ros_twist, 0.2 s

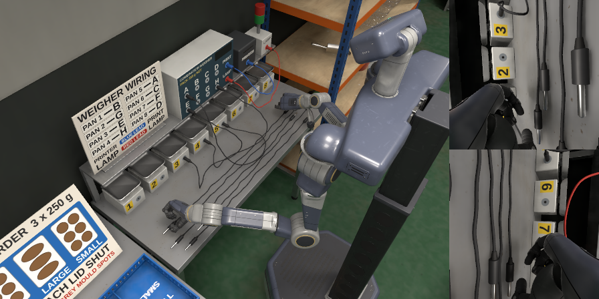R 487 -343 29, 41 -58 -71, 82 58 0, 13, tips 18 27 106, 17 67 108, 6 44 74, -10 40 66, -22 40 59. L 486 451 28, 40 58 -71, -82 57 0, 13, tips 18 -27 107, 18 -67 108, 6 -43 74, -10 -40 66, -21 -39 59. Base. Camera -145 917 1236, 42 -53 -74, -79 -62 -1

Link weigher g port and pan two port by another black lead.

right_twist: {linear: {x: 0.011, y: -0.007, z: -0.065}, angular: {x: 0.00, y: 0.01, z: -0.04}}
right_gripper: {position: 0.013}
right_thumb: {thumb_x: 0.000, thumb_y: 0.000, thumb_z: 0.000}
right_index: {index_x: 0.000, index_y: 0.000, index_z: 0.000}
right_middle: {middle_x: 0.000, middle_y: 0.000, middle_z: 0.000}
right_ring: {ring_x: 0.000, ring_y: 0.000, ring_z: 0.000}
right_little: {little_x: 0.000, little_y: 0.000, little_z: 0.000}
left_twist: {linear: {x: 0.011, y: -0.009, z: -0.062}, angular: {x: 0.00, y: 0.00, z: 0.04}}
left_gripper: {position: 0.013}
left_thumb: {thumb_x: 0.000, thumb_y: 0.000, thumb_z: 0.000}
left_index: {index_x: 0.000, index_y: 0.000, index_z: 0.000}
left_middle: {middle_x: 0.000, middle_y: 0.000, middle_z: 0.000}
left_ring: {ring_x: 0.000, ring_y: 0.000, ring_z: 0.000}
left_little: {little_x: 0.000, little_y: 0.000, little_z: 0.000}
cmd_vel: {linear: {x: 0.000, y: 0.000}, angular: {z: 0.00}}
